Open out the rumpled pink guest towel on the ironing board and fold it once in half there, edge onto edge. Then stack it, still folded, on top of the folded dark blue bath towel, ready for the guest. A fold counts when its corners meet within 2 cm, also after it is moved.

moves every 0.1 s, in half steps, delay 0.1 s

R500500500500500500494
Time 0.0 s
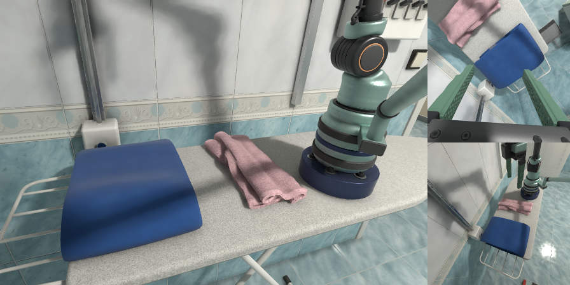C528 R490493364499600500457500410080

R510516504500504500500
R524542513500512500485
R537566523500520500500
R545582525500522500493
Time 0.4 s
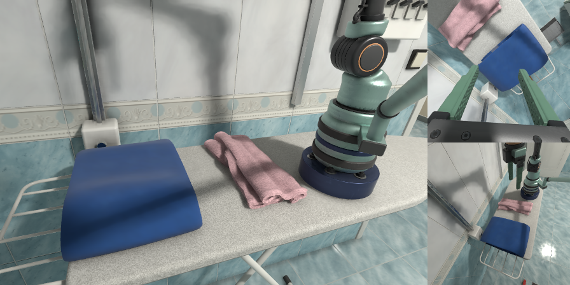C528 R495501367499600500450500414065

R550590527500524500500
R551590528500524500496
R552590530500526497500
R551590528500524497500
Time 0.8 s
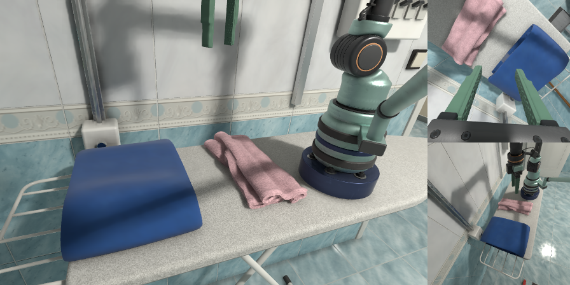C528 R506521373499600500434500425054

R550590527500524500500
R551590528500524500500
R552588527501524496500
R552588527500524492497
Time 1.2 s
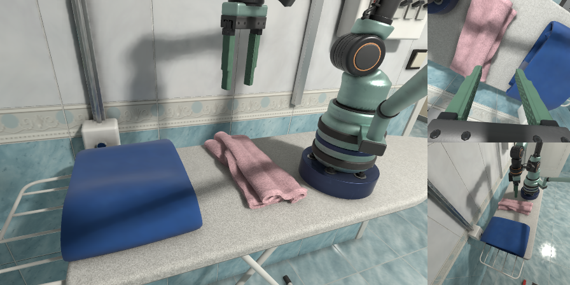C528 R517540379500600500422500438054

R554588528500524486500
R555588527500524480500
R555586524500524475500
R558586521499526470500
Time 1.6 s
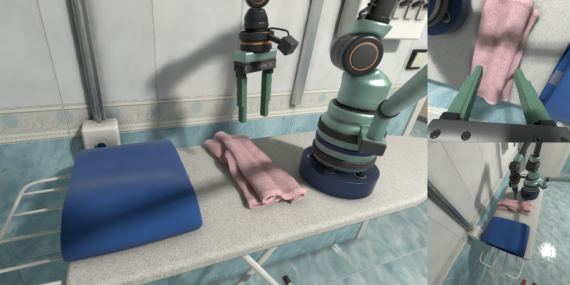C528 R528560386515599499413512453051

R552576518497524472500
R542560514499520476500
R527538507499512484500
R510516501
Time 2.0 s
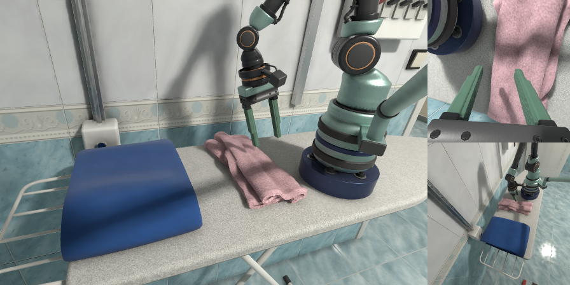C528 R538574390532595494410528466051

hold
R499500499500500500500
R499500499
hold
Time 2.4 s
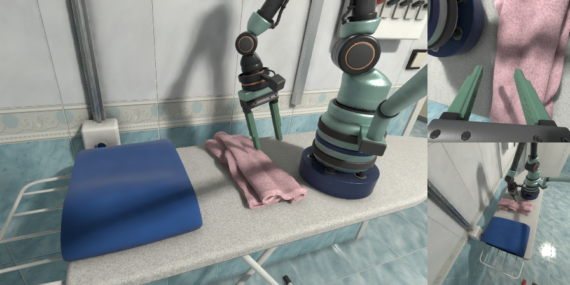C528 R538574389532595494410528466051

R504512501
R513532504499500496500
R516542504497500494500
R510544501
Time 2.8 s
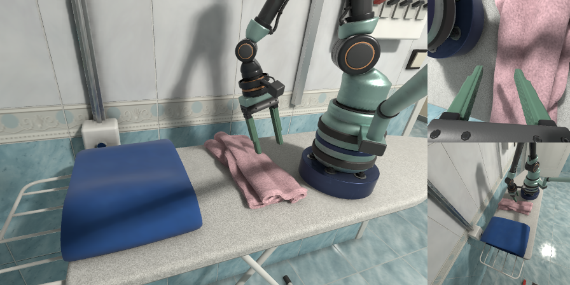C528 R540580390534594493411530466051

R504536501
R501526501
R499514501500500503500
hold
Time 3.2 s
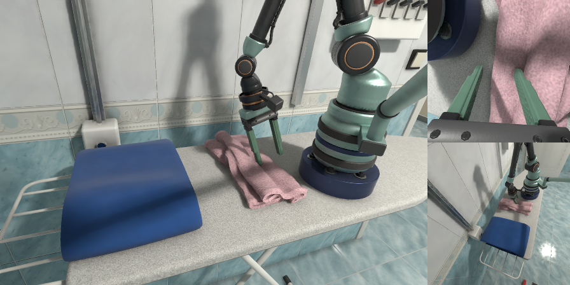C528 R541586390534594492411529466051

hold
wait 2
R501502499
hold
R501504499500502500475
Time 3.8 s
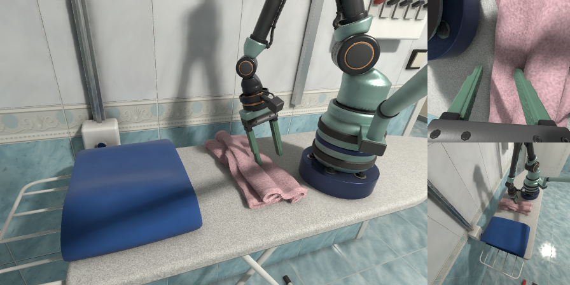C528 R541586390533594492411529466051

hold
R500502500500500500500
R500500500
R500500500500500500474
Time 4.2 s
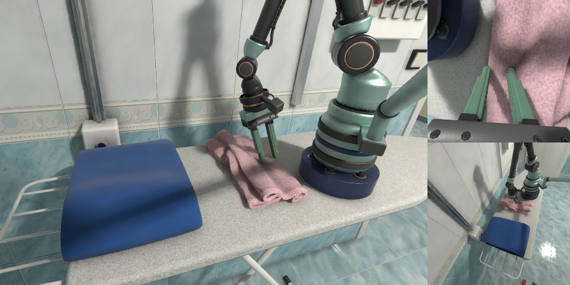C528 R541587390533594492410529466026

hold
hold
R501502499
hold
R501502499
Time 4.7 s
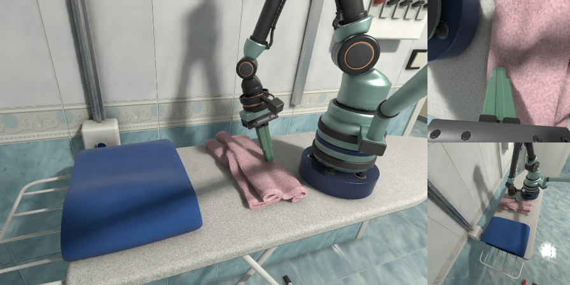C528 R541587390533594493410529466000

R501504501
hold
R500502500
R501502499
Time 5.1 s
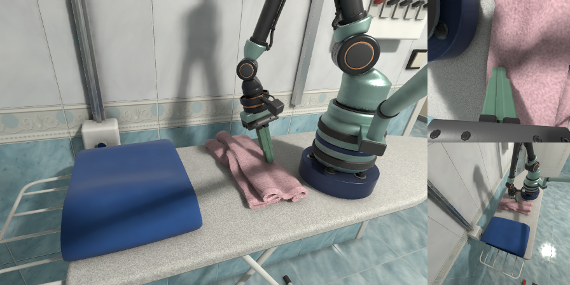C528 R541588390533594492410529466000

R501504499
hold
R500502500
R500502500
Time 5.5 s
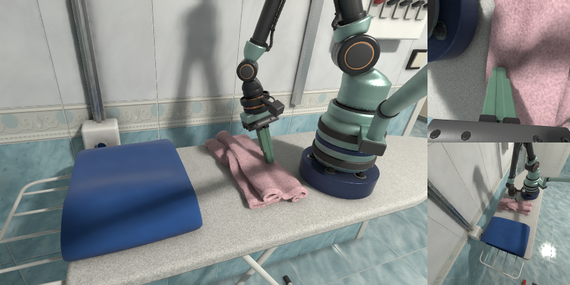C528 R541588390533594493410529466000

R503504500
hold
hold
hold
R500502500
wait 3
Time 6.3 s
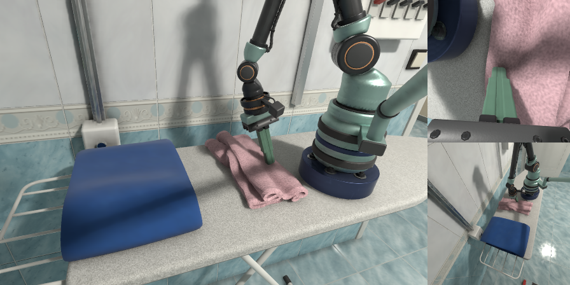C528 R541589390533594493410529466000

R501502499
hold
hold
R501502501
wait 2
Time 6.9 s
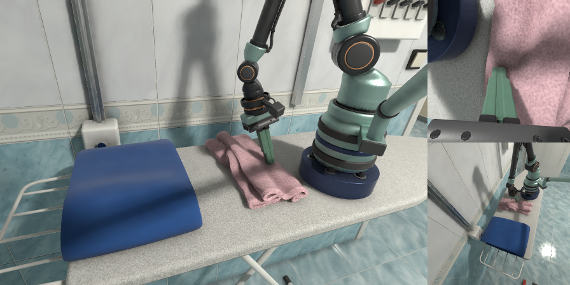C528 R541589390533594492410529466000

R500502500
hold
hold
R501504499
hold
R500502500
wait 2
R500498500
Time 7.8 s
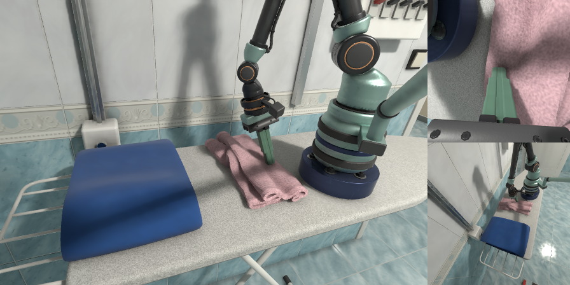C528 R541589390533594492410529466000

R499486499500500497500
R497474500500500497510
R497470500497496497506
R499474501496492499514
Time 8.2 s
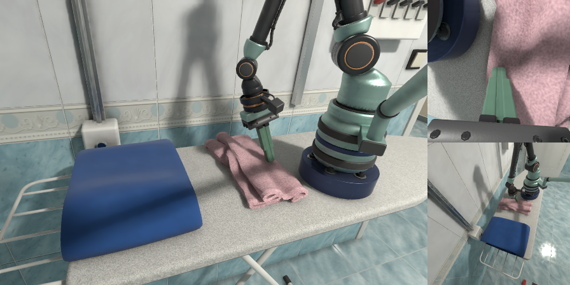C528 R541585390535594492411530466000

R500482503492480500500
R501486504484464501533
R501490504479448504500
R503494506473438507517
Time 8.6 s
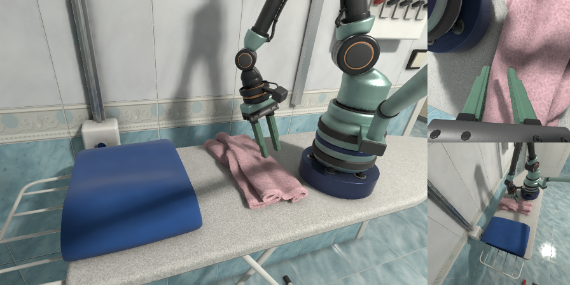C528 R541581391536593491420526446035

R503496506473438507500
R503498506477446506500
R501500501487468504500
R500500500496488501500
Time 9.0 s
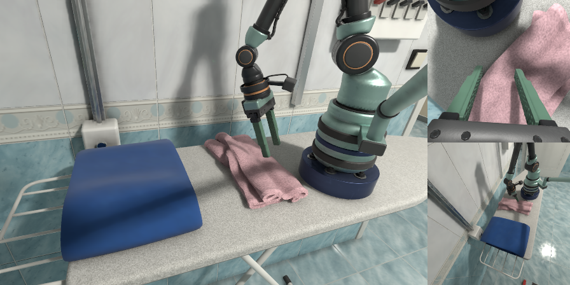C528 R542580392536593490449510415052

hold
hold
R508520500499500499500
R514538503497500497500
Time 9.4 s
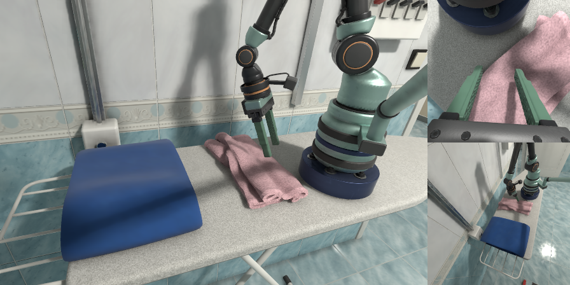C528 R542581392536593490451509414052

R511538503
R503530500500502503500
R500516500
R499504499501500501500
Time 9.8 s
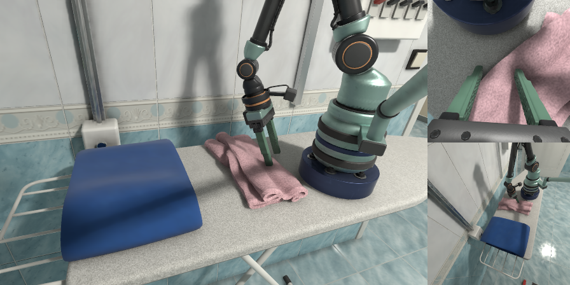C528 R544588393536593489450509414052

R499502499
hold
hold
hold
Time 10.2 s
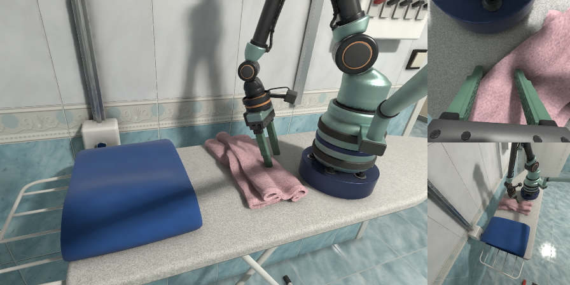C528 R544589393535593489450509414052

hold
R500502497
hold
hold
R500504497
R500504497500500500474
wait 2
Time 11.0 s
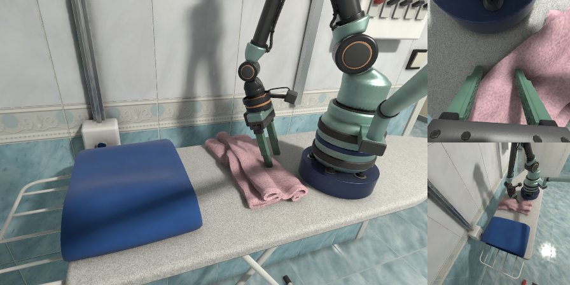C528 R544589393535593489451508413031

hold
hold
hold
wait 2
R501504499500500500490
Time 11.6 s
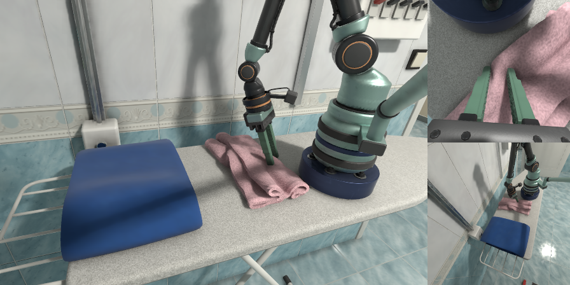C528 R544589393535593489450509414026

R501504499500500500490
R501502499500500500490
hold
R500502497501500499492
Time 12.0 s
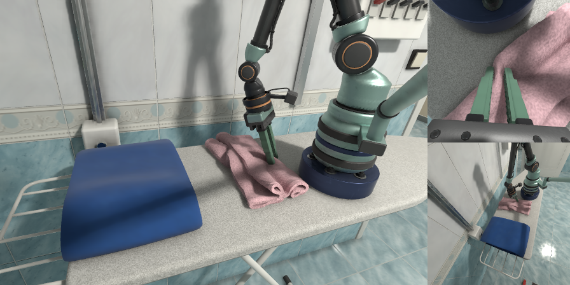C528 R544589393535593489451508413016

R500502497501500499492
hold
R501504499
hold
R501502499
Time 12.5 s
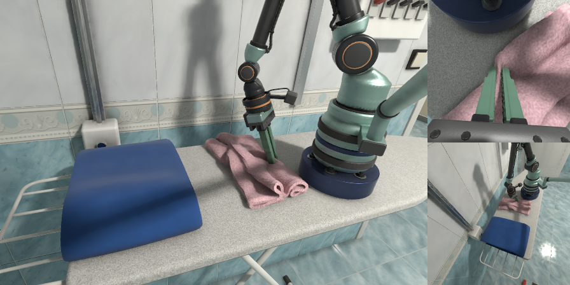C528 R544589393536593489450509414008

hold
R501502499500500500500
hold
hold
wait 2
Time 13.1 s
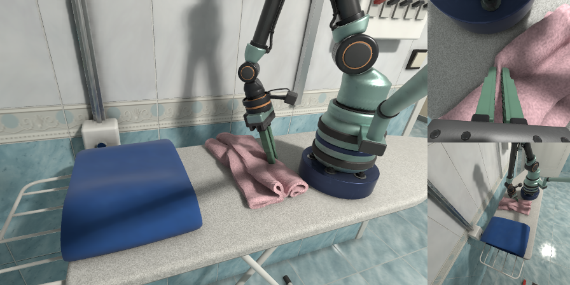C528 R544589392536593489450509414008

R501504501
hold
hold
R501502499
hold
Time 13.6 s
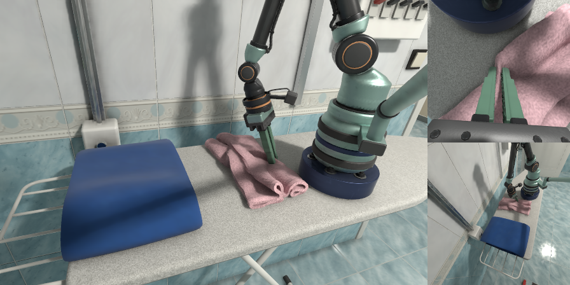C528 R544589393535593489450509414008

hold
hold
hold
hold
hold
hold
hold
hold
R500504497
hold
hold
R500502497
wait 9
R500504497
hold
hold
R500502497
hold
hold
hold
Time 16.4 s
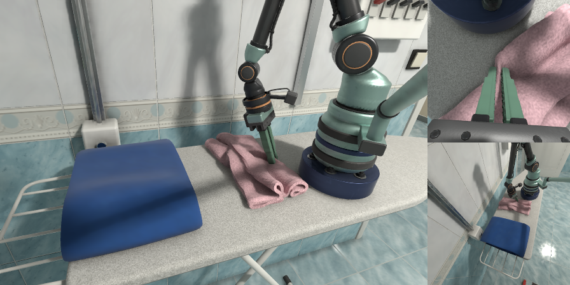C528 R544589393536593489450509414008

hold
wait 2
R497486497507516499500
R490470493516532499500
R482462490520540497500
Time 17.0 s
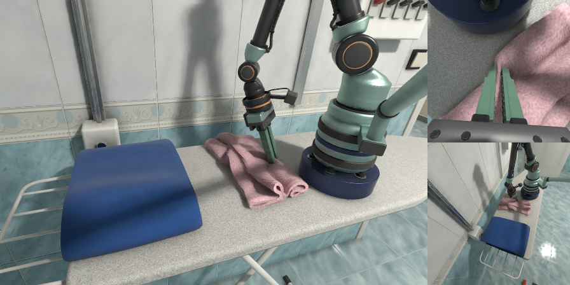C528 R543587392535593490444512418008

R473462487523544500500
R462468487524546507500
R455474486523544514500
R453482487517536517495
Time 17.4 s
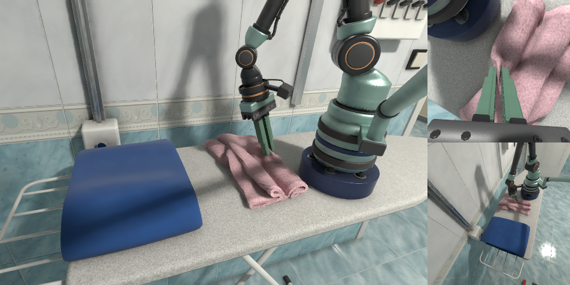C528 R537580389530595495420522444007

R459490490511526517500
R476496496506514511500
hold
hold
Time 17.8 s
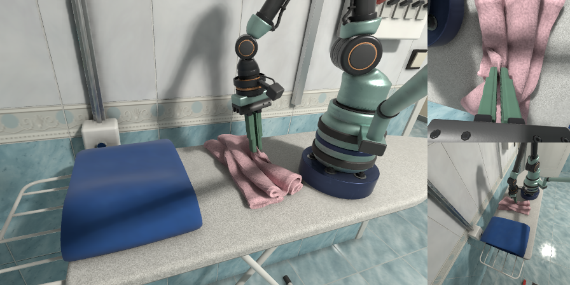C528 R530577386520598498410517459005

hold
hold
hold
hold
R480502494503504508500
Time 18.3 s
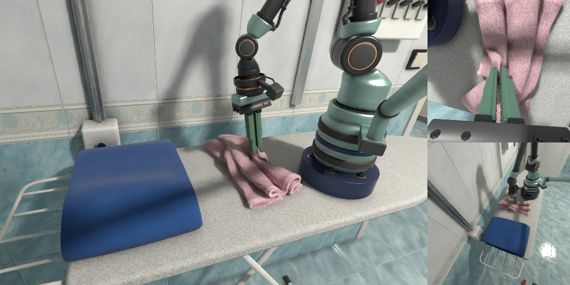C528 R530577387519598498410517459004

R459502487506508517500
R445500482504510521500
R436498482503510523500
R435496480501508518500
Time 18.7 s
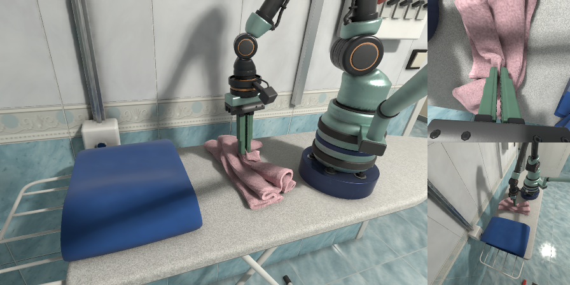C528 R519578383506600500406505465004

R438496480501506513500
R439494482
R439490482
R441486480
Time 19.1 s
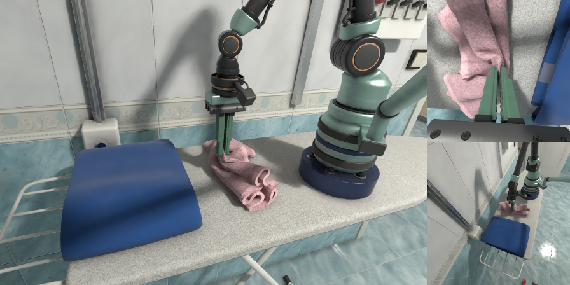C528 R505576378500600500406500467004

R443482480
R448472482500500503500
R449464483
R448472485
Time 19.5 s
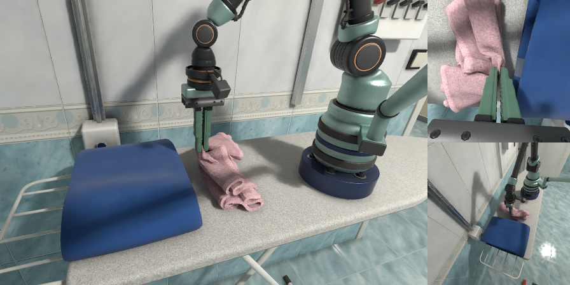C528 R493570374500600500405500467004

R446486483
R442494482
R441500480
R439504479
